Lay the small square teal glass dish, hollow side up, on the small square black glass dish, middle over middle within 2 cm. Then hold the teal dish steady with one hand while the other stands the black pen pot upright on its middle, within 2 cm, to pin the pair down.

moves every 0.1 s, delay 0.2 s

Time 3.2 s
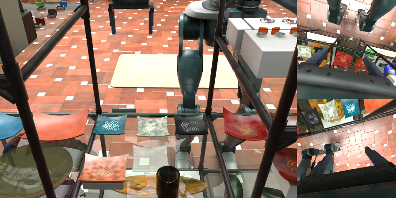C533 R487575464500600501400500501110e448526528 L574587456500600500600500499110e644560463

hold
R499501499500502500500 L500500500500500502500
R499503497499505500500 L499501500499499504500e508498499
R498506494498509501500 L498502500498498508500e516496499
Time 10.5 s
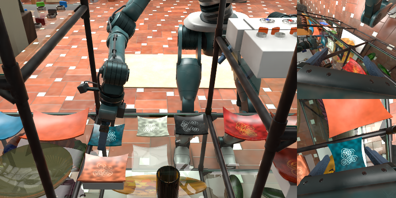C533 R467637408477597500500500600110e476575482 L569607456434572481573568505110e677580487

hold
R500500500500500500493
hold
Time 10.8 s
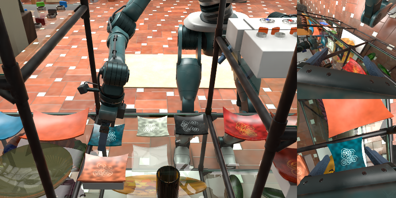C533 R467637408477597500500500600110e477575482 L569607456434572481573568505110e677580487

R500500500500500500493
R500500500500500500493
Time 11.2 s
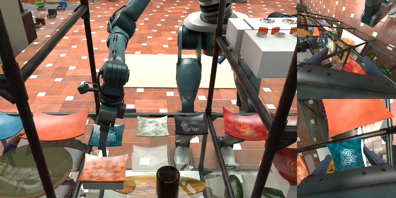C533 R467637408477597500500500600100e477575482 L569607456434572481573568505110e677580487

R500496500500500500493
R500489500500499500500
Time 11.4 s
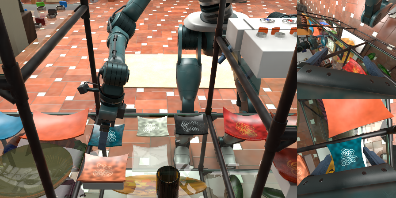C533 R467637408477597500500500600100e477575482 L569607456434572481573568505110e677580487

R501482500500497500500
R502478500500495500500
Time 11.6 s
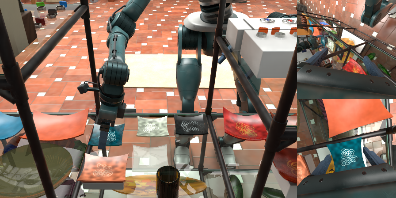C533 R467636408477597500500500600100e476575482 L569607456434572481573568505110e677580487

R502482500500495500500
R501490500
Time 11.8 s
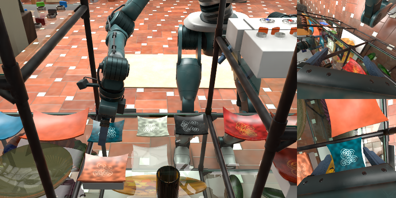C533 R467633408476597500498500600100e475574483 L569607456434572481573568505110e677580487

hold
hold
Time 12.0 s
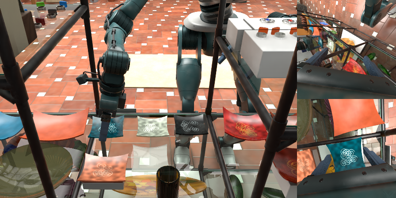C533 R467629408477597499494500600100e474573483 L569607456434572481573568505110e677580487

hold
R502494500500497500500 L499502498502498501500
R505488501500493500500 L498504497505495503500
R510483502500488500500e491494505 L496506495507492504500
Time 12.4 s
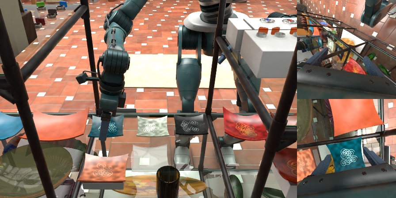C533 R467628408477597499493500600100e474573483 L569607456434572481573568505110e677580487

R515482502500484499500e490493506 L495507494509490505500
R519483502500482499500 L495507493509490506500
